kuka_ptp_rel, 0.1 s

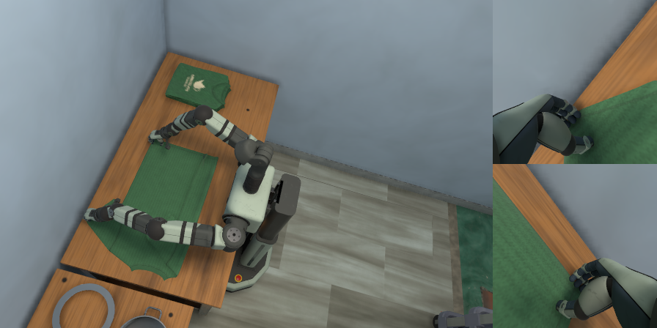R joints 120 6 -9 92 -9 9 -7, 595 -276 13, 0 -2 -100, 100 0 0, 35, tips 12 15 105, 17 63 105, 3 63 105, -11 62 102. L joints 96 14 41 46 29 -8 -39, 714 210 14, 1 1 -100, -100 1 -1, 34, tips 12 -15 105, 18 -62 106, 3 -62 106, -11 -63 102. Torso joints 682. Base. Camera 132 636 1693, -2 -49 -87, -96 -24 16

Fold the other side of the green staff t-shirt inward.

R: PTP_REL {A1 0.13, A2 0.07, A3 -0.08, A4 0.33, A5 -0.08, A6 0.19, A7 -0.13}
R: GRIP(25.4)
R: SET_index({index_x 0.0, index_y -1.5, index_z 0.0})
R: SET_middle({middle_x 1.0, middle_y -1.5, middle_z 0.0})
R: SET_ring({ring_x 0.0, ring_y -2.1, ring_z 0.0})
L: PTP_REL {A1 0.28, A2 0.31, A3 0.06, A4 0.89, A5 0.05, A6 0.48, A7 0.12}
L: GRIP(22.9)
L: SET_index({index_x -0.1, index_y 1.7, index_z 0.0})
L: SET_middle({middle_x 0.0, middle_y 2.1, middle_z 0.0})
L: SET_ring({ring_x 0.0, ring_y 2.1, ring_z 0.0})
